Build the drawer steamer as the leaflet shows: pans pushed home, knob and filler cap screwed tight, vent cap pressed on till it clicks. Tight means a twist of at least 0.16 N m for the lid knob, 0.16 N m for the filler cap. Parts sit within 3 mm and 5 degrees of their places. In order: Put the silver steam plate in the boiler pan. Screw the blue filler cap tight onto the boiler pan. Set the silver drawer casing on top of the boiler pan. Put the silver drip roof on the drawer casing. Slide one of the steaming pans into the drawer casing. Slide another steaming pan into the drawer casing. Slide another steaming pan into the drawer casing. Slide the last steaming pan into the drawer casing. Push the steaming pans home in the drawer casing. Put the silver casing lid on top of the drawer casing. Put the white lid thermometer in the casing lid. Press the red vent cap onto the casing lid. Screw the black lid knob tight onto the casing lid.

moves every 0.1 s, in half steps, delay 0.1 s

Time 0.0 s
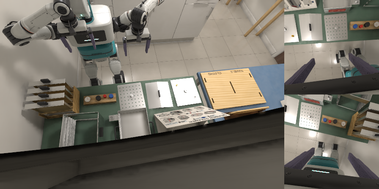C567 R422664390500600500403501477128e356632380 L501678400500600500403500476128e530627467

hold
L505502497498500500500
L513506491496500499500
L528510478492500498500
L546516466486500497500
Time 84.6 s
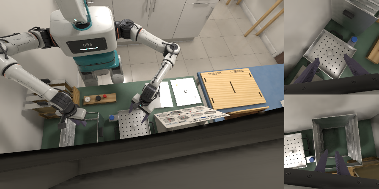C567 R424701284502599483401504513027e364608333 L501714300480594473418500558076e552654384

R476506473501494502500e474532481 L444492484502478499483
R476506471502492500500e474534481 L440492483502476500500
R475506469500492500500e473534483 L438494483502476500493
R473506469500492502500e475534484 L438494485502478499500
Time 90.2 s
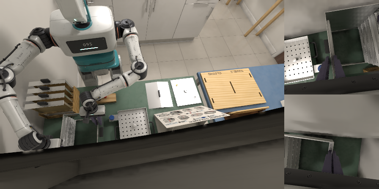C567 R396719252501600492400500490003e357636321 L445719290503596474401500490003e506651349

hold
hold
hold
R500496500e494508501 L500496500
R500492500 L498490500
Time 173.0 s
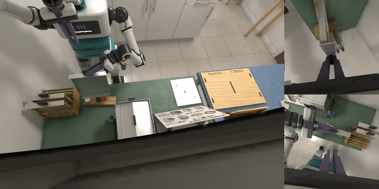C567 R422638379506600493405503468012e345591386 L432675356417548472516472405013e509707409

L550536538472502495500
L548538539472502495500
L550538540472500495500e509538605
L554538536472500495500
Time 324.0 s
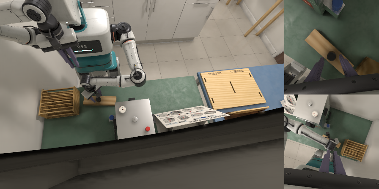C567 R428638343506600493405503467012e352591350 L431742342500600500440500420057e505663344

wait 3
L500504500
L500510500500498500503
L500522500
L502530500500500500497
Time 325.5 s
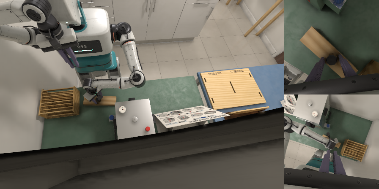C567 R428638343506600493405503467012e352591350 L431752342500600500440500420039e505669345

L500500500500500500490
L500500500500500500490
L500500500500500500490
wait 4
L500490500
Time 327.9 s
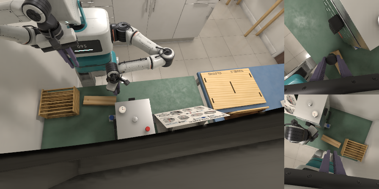C567 R428638343506600493405503467012e352591349 L474706343500600499476499403038e544644372

L539412487500474498500e511458529
L537412487500474498500
L534418484502476500500
L535432474502474500500e500468512
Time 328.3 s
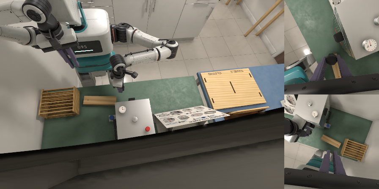C567 R428638343506600493405503468012e352592350 L481689340500600499494499400038e545636378

L536450462500472498500e496464509
L535474444498470498500
L532492429498468498500
L531500420500466500500e482494474
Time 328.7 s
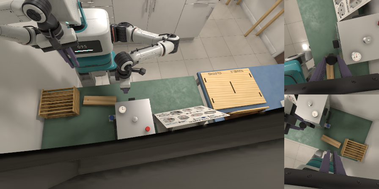C567 R428638343506600493405503467012e352591350 L489680330500600500516500401038e543632377

L530502416498466500500
L530502418498466500500
L529502420498466498500
L527500422498468498500
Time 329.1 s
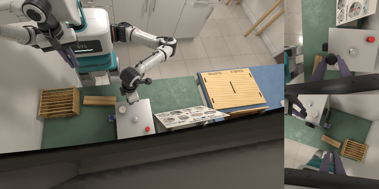C567 R428638343506600493405503468012e352591350 L495680312499600501542501409038e538631369

L524498425496468499500
L520504435496470499500
L514512446498476498500e470496474
L509514461498484498500
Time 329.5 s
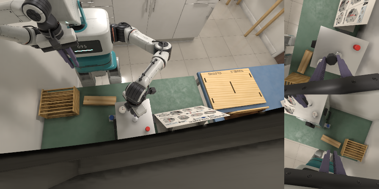C567 R428638343506600493405503467012e352591350 L500680297500600501562501421038e531630362

L507510475498490500500
hold
L500502498
hold
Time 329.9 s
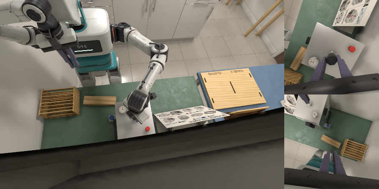C567 R429638343506600493405503467012e352591350 L502682292500600500567500426038e529631361

hold
L500502500
L500506500
L500510498
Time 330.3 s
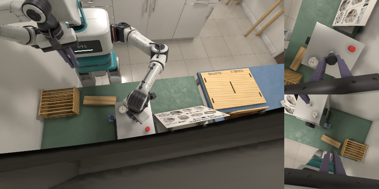C567 R428638343506600493405503467012e352591350 L502683292500600500567500425038e529631361

L500514498
L500514498
L500514498
L500512500
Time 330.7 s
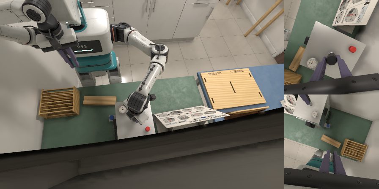C567 R428638343506600493405503467012e352591350 L502686292500600500567500425038e530632360

L500506500
L500502500
hold
hold
hold
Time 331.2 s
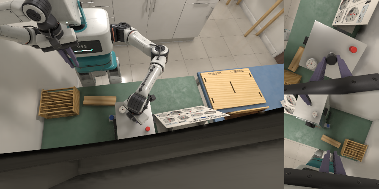C567 R428638343506600493405503467012e352591350 L502687292500600500567500425038e530633361

L500502500
L500504500
L500506498
L500508498
L500508498
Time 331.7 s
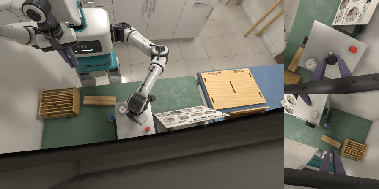C567 R428638343506600493405503467012e352591350 L502688292500600500567500425038e530634360

L500508500
L500506502
L500506502
L500506500
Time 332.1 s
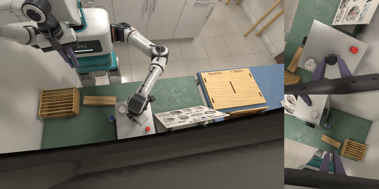C567 R428638343506600493405503467012e352591350 L502690292500600500567500425038e531634361

L500506500
L500506500
L500504500
L500504500
L500506500
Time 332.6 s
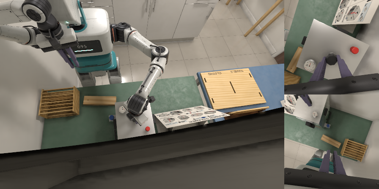C567 R428638343506600493405503467012e352591350 L502690292500600500567500425038e531635360

L500500500
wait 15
L500500500500506500500
L500502500500528500500
L500504500500548500500
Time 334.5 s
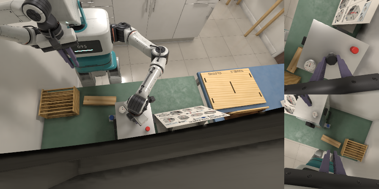C567 R428638343506600493405503467012e352591350 L502690292500600500563500422038e531635360

L500504500500556500500
L500504500500560500500
L500506500500560500500
L500504500500558500500
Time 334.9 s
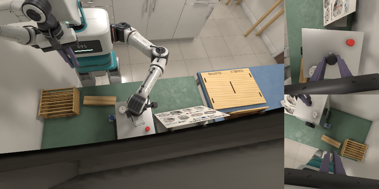C567 R428638343506600493405503467012e352591350 L502690292500600500524500403038e531636360

L500504498500558500500
L500504498500560500500
L500504498500560500500
L500504498500558500500
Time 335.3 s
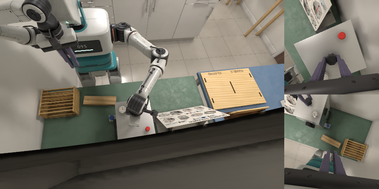C567 R428638343506600493405503467012e352591350 L502690292500600500479500402038e531638360

L500504498500558500500
L500504498500560500500
L500506498500560500500
L500504498500558500500
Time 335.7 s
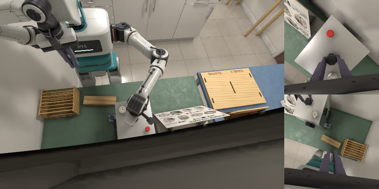C567 R428638343506600493405503467012e352591350 L502690292500600500438500421038e531639360

L500504498500558500500
L500504498500560500500
L500504498500560500500
L498504498500558500500
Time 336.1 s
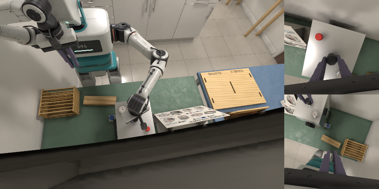C567 R428638343506600493405503467012e352591350 L502690292500600500410500456038e531640359

L498504498500558500500
L498504498500560500500
L498504498500560500500
L498504498500558502500
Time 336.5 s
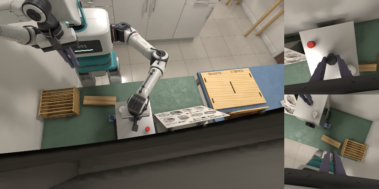C567 R428638343506600493405503467012e352591350 L502690293500600500400500500038e531641359

L498504498500558502500
L498504498500554500500
L498504498500532500500
hold
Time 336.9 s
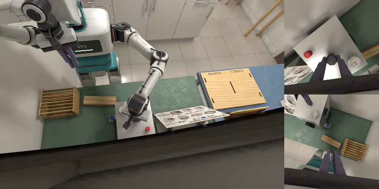C567 R428638343506600493405503467012e352591350 L502690293500600500408500539038e531641359

hold
hold
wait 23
L498504498500504502500
L498504498500526502500
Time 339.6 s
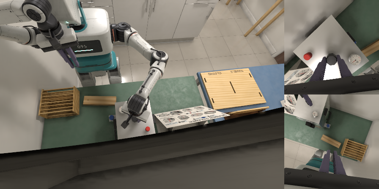C567 R428638343506600493405503467012e352591350 L502690292500600500409500542038e531642359

L498504498500548500500
L498504498500556500500
L498504498500558502500
L496504497500558500500
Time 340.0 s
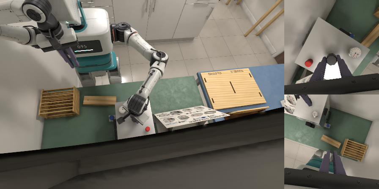C567 R428638343506600493405503467012e352591350 L502690292500600500433500574038e531642359

L496504499500560500500
L496504499500560502500
L496504499500558502500
L496504499500558500500
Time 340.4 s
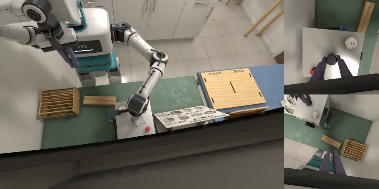C567 R428638343506600493405503467012e352591350 L503690292500600500472500596038e531643359

L496504499500560500500
L496504499500560502500
L496504499500560502500
L496504499500560500500
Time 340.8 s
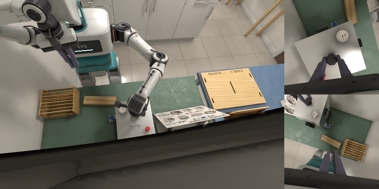C567 R428638343506600493405503467012e352591350 L503691292500600500517500599038e531644358

L496504499500560500500
L496504499500558502500
L496504499500558502500
L498504502500560500500
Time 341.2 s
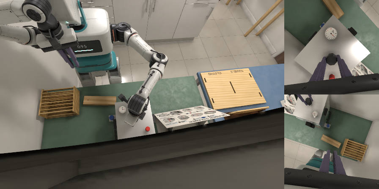C567 R428638343506600493405503467012e352591350 L503691292500600500563500578038e530644358

L498504502500560500500
L498504502500560502500
L498504502500560500500
L498504500500558500500
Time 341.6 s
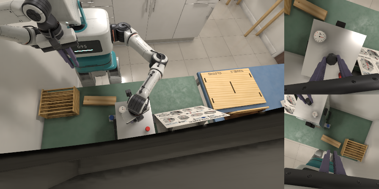C567 R428638343506600493405503467012e352591350 L502691292500600500591500542038e531645358

L498504500500558500500
L498504500500560500500
L498504500500556500500
L498504500500534500500
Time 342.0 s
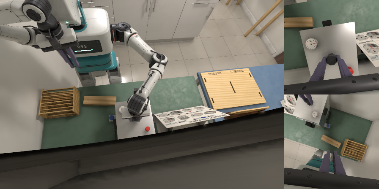C567 R428638343506600493405503467012e352591350 L502691292500600500600500502038e530645358

hold
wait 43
L500500500500500500520
hold
hold
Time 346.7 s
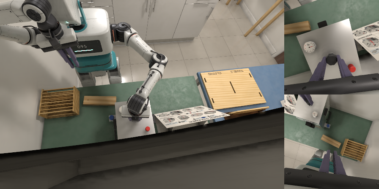C567 R428638343506600493405503467012e352591350 L502691292500600500600500499038e530645358

hold
hold
hold
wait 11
L500500500500488500500
